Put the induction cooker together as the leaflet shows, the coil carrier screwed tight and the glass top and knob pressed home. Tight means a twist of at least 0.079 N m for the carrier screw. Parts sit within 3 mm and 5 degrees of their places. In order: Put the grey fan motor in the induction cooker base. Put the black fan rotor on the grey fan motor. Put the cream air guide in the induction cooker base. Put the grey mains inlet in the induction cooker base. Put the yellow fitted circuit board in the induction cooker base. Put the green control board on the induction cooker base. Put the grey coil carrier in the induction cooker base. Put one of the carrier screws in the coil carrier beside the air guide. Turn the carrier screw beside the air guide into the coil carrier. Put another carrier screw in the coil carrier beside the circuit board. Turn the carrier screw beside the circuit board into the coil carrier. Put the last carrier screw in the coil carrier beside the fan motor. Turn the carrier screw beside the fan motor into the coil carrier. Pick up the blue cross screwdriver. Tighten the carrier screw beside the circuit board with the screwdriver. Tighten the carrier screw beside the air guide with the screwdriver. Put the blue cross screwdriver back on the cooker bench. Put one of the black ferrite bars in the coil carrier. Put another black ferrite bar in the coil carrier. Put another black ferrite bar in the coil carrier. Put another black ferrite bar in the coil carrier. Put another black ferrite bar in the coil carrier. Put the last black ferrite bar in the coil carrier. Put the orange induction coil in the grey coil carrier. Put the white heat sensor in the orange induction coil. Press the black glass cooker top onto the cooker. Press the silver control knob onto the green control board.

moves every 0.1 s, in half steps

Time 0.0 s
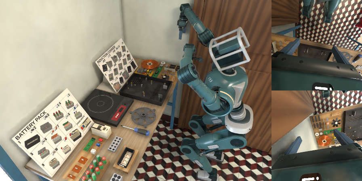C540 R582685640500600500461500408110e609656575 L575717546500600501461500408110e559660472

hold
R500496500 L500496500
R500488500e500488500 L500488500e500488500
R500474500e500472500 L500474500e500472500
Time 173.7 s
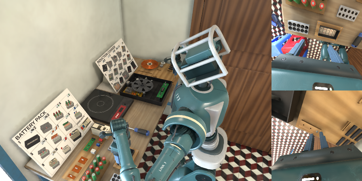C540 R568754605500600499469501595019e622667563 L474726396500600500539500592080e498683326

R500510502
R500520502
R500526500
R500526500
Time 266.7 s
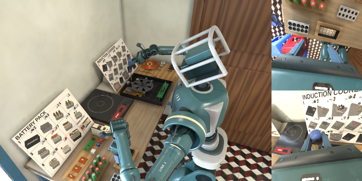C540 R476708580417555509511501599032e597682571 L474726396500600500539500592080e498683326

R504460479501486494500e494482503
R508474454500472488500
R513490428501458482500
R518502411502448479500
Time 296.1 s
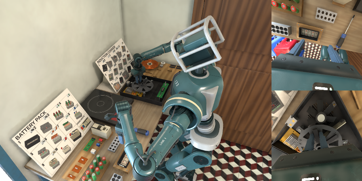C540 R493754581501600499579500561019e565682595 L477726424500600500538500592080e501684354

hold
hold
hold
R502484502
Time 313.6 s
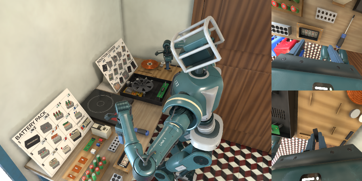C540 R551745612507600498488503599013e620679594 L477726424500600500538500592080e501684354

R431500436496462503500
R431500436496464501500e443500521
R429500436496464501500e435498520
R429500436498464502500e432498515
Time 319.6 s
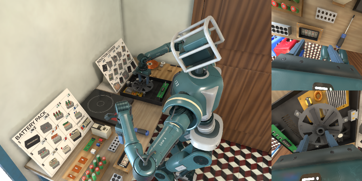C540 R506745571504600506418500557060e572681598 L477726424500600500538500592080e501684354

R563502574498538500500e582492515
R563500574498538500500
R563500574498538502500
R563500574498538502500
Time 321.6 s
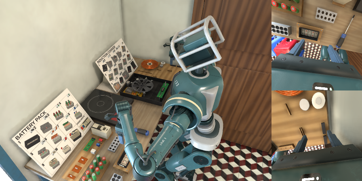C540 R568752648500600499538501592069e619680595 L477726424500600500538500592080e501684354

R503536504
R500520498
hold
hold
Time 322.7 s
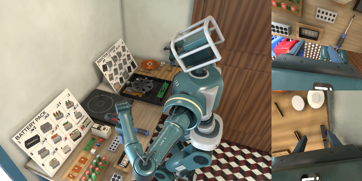C540 R569761648500600499538501592069e616681596 L477726424500600500538500592080e501684354

R500528500502502500500
R500516500
R500504500
hold
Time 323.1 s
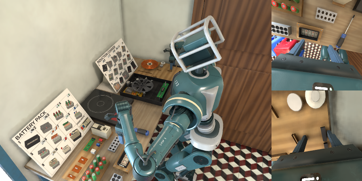C540 R569764648500600500539500592069e615681596 L477726424500600500538500592080e501684354

R500500500500500500460
R500500500500500500460
R500500500500500500460
R500500500500500500460
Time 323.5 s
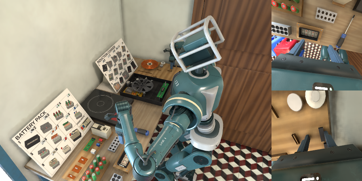C540 R569764648500600499539501592045e615681596 L477726424500600500538500592080e501684354

R500500500500500500460
R500500500500500500460
hold
hold
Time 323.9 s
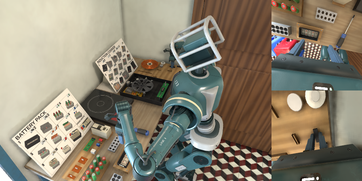C540 R569764648500600499539501592013e615681596 L477726424500600500538500592080e501684354

hold
hold
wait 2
R500484500
R500466500
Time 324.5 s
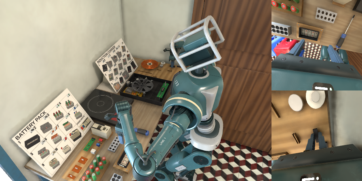C540 R569762648500600499539501592013e616681596 L477726424500600500538500592080e501684354

R500446500
R498434498
R492434487500502500500
R483442475500504500500
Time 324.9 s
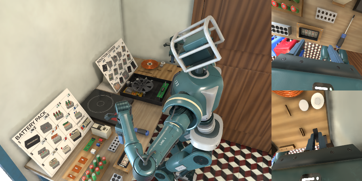C540 R568748646500600500540500592013e620679594 L477726424500600500538500592080e501684354

R467464451498508500500
R450484428496512503500
R442496415499514504500
R438500410499516504500
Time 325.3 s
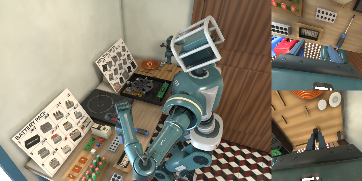C540 R557745631498600500548501588013e623678593 L477726424500600500538500592080e501684354

R438502410497516505500
R437500410497514505500
R437500410498514502500
R437500410498516502500
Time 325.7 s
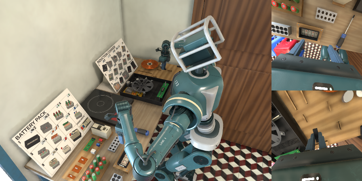C540 R543745611495600499558503582013e620679595 L477726424500600500538500592080e501684354

R437500410499516504500
R437500410499516504500
R437500412499516504500
R437500410499516504500e438506516
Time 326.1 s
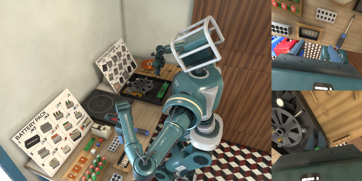C540 R529745591492600500567505574013e610681598 L477726424500600500538500592080e501684354

R437500410499516504500e432502515
R437500410499514504500
R437500412501514504500
R439502414501516504500
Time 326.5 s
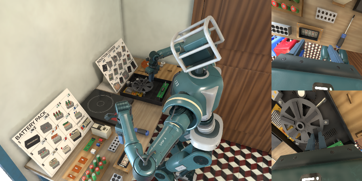C540 R516745571490599501575507566013e593683600 L477726424500600500538500592080e501684354

R448516428498514502500
R458528447498510502500
R474532470
R488530488500502502500
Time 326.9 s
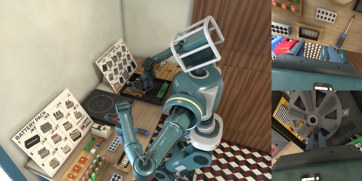C540 R508751561489599502579508561013e579686599 L476726424500600500538500592080e501684354

R495518497
hold
hold
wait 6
R500502502
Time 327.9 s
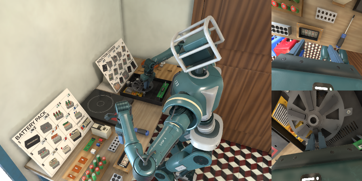C540 R508752561488599502579509561013e579687599 L477726424500600500538500592080e501684354

R500504502
R502504500
hold
R502500498
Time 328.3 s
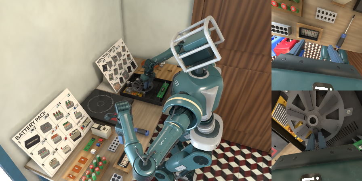C540 R508753561488599502579509561013e579688599 L477726424500600500538500592080e501684354

R503500495
R504502497498500498500
R502502500495500495500
R500502500491500494500
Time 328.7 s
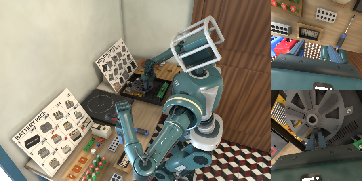C540 R508753561490599500579508561013e579688599 L477726424500600500538500592080e501684354

R500502498491500494500
R500502500493500495500
R500502502
R503500504500500498500
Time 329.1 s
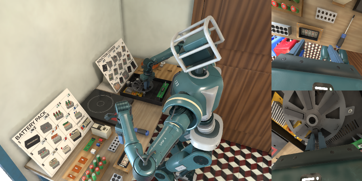C540 R508753561493600494579509560013e578688598 L477726424500600500538500592080e501684354

R503500504503500495500
R500502502507500493500
R500502502508500490500
R500502502506500491500
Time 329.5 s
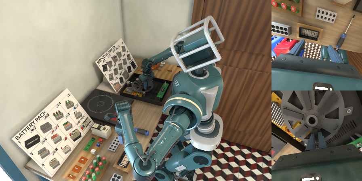C540 R508754561498600498580503561013e575688598 L477726424500600500538500592080e501684354

R500502500
R500502500
hold
hold
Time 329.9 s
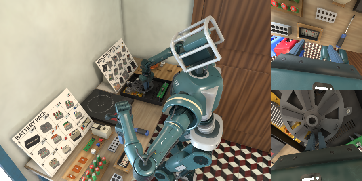C540 R508754561500600500580500561013e574688598 L477726424500600500538500592080e501684354

R500500500500500500515
R500500500500500500506
hold
hold
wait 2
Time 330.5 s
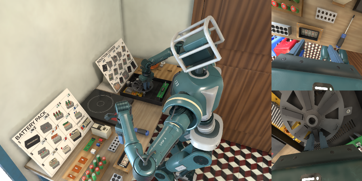C540 R508754561500600500580500561019e574688598 L477726424500600500538500592080e501684354

R500484502
R505466505500498500540e507482503
R518458521500496498540e528474509
R536462538497492496540
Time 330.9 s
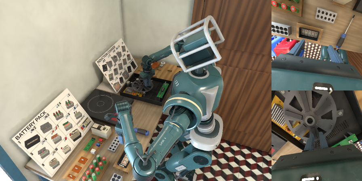C540 R511747564501600499578500562019e576685598 L476726424500600500538500592080e501684354

R554478559495488497540
R566494573495486497540
R574502582497486496540
R574502582497484494540
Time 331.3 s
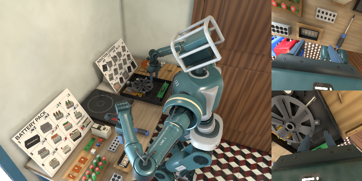C540 R526745581503600496571500570053e595682600 L477726424500600500538500592080e501684354

R574500582497484494540
R574500582497484496536
R574500582495484497500
R575500584497484494500
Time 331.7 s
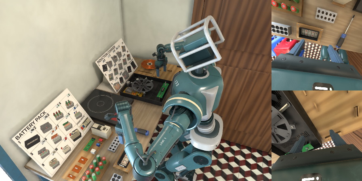C540 R542745599507600494562501578089e611680597 L477726424500600500538500592080e501684354

R575500584497484494500
R574502582497484494500
R574502582497484494500
R575500584499484494500
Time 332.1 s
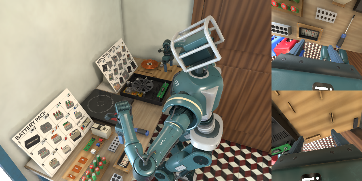C540 R558746617512599492552501585093e620679594 L477726424500600500538500592080e501684354

R575498584499484494500
R574500582497484494500
R571504578497486496500
R566512571499486496500
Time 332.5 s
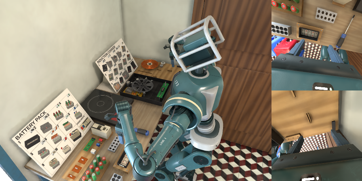C540 R574746635515598491543501590093e623678593 L477726424500600500538500592080e501684354

R552532549501490496500
R536550528502494498500
R520548510
R508536501
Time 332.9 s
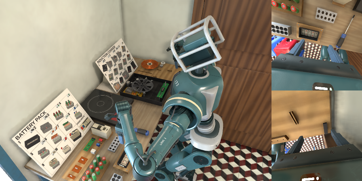C540 R581755640517598492539501592093e622678593 L477726424500600500538500592080e501684354

R502518498
hold
R500500500
hold
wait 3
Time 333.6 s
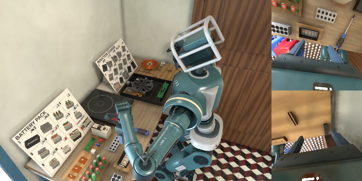C540 R581757640517598492539500592093e622679594 L477726424500600500538500592080e501684354

R502518500498500498500
R506534499
R506536497
R506526497
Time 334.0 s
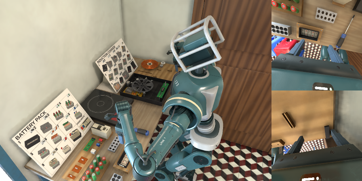C540 R582763639518598491539501592093e620679594 L477726424500600500538500592080e501684354

R502514500
R500504500
R500502500500498500500
R500502500500498500460
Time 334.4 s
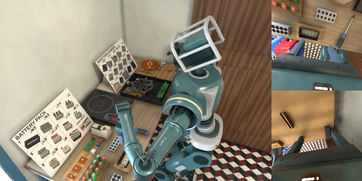C540 R582764639518598492538501592092e620680594 L477726424500600500538500592080e501684354

R498502500500500500460
R498502500500500500460
R500502500500500500460
R500502500500500500460
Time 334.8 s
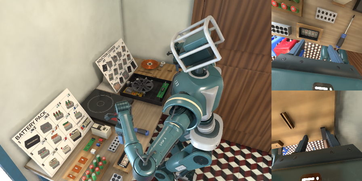C540 R582764639518598492539501592056e620680594 L477726424500600500538500592080e501684354

R500502500500500500460
R500502502500500500460
R502502502500500500460
R500502500500500500466
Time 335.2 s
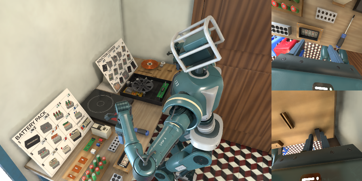C540 R582764639518598492538501592021e620680594 L477726424500600500538500592080e501684354

R500502500
hold
hold
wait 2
R498486502
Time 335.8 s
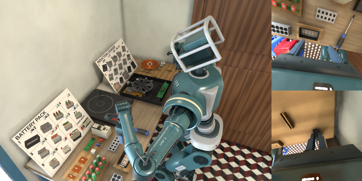C540 R582764639518598492538501592013e620680594 L477726424500600500538500592080e501684354

R494468503
R491446504
R486434503
R476436492498498500500
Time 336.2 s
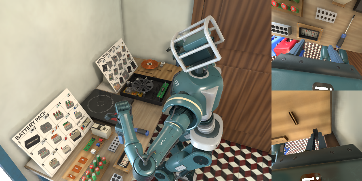C540 R580754640518598492538500592013e622678594 L477726424500600500538500592080e501684354

R464444480498494502500
R449464457498490502500
R435486437498486502500
R427498426498484502500
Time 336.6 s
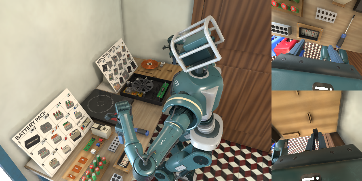C540 R569745631517598493532502595013e622678594 L477726424500600500538500592080e501684354

R423500423497484505500
R423500423497484505500
R423500423497482505500
R422500421497482505500
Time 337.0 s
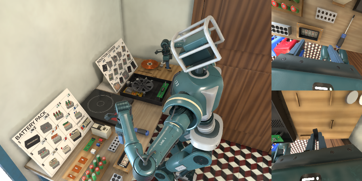C540 R553745614515599493519504598013e616680596 L477726424500600500538500592080e501684354

R422500421496482503500
R423500423496482503500e442510517
R423500423496484503500
R423498423497484505500
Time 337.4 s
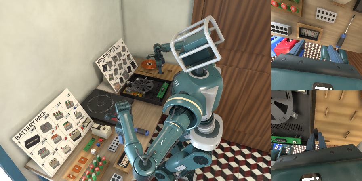C540 R536745597514599493505506600013e603683599 L477726424500600500538500592080e501684354

R425500422496482503500
R423500423496482503500
R425502426496484503500
R437512436496486503500
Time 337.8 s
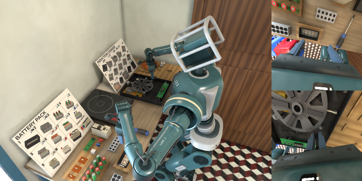C540 R519745580513599493492508599013e586686600 L477726424500600500538500592080e501684354

R454524448498490502500
R476530468498494502500
R492530487
R499518496
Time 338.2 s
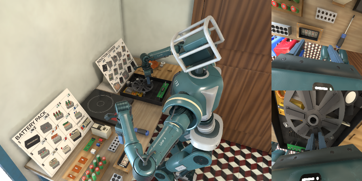C540 R513751572512599492487510599013e578690598 L477726424500600500539500592080e501684354

hold
R500500500
hold
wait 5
R500502500500498502500
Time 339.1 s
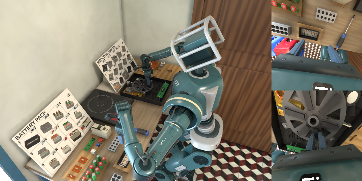C540 R513752572512599492487510599013e578690598 L477726424500600500538500592080e501684354

R500504502502498502500
R502504502
hold
R504502499
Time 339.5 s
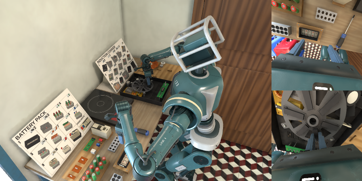C540 R513752572512599493486508599013e579690598 L477726424500600500538500592080e501684354

R504502501
R504502501499500496500
R502502500501500494500
R502502500502500489500
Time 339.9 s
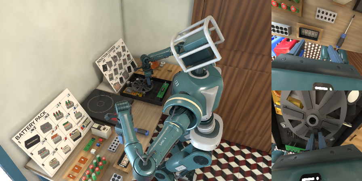C540 R514752573514599493486509599013e578690598 L476726424500600500538500592080e501684354

R502504500502500487500
R500502502501500492500
R498502502501500496500
hold
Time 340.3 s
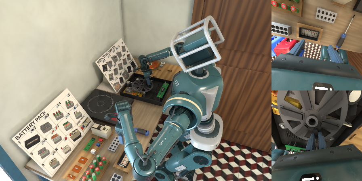C540 R513753573520598494487509599013e575691597 L477726424500600500538500592080e501684354

R498500502504500499500
R498502502509500502500
R498502502513500502500
R500502500511500502500
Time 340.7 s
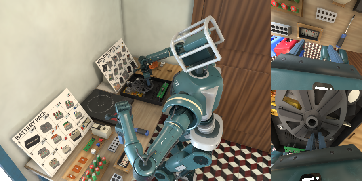C540 R513753573520598500487503599013e574691597 L477726424500600500538500592080e501684354

R500502500506500501500
hold
hold
R500502500500500500514
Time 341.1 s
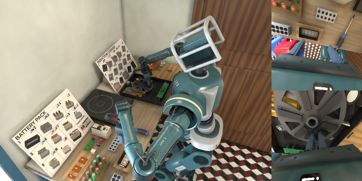C540 R513753573519598502487500599013e573691597 L477726424500600500538500592080e501684354

R500502500500500500506
hold
hold
hold
hold
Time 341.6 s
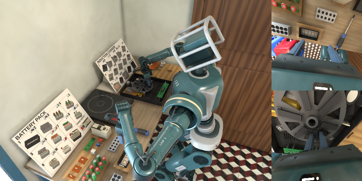C540 R513754573519598502487500599018e573691597 L477726424500600500538500592080e501684354

R496484501
R493468507500498502540
R495460529501498504540
R502464553499500504540
